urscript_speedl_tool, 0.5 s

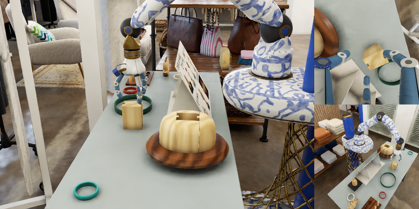R -93 475 1180, 1 100 0, -40 0 92, 89, tips 0 -53 147, 46 26 147, -45 27 147. Base. Camera 631, -1 40 92, 100 1 0

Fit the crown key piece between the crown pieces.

speedl(in_tool([-0.002, 0.066, 0.019, 0.00, 0.00, -0.02]), a=5)
rq_move(95)
set_thumb([0.000, 0.000, 0.000])
set_index([0.000, 0.000, 0.000])
set_middle([0.000, 0.000, 0.000])
set_base([0.000, 0.000, 0.000])
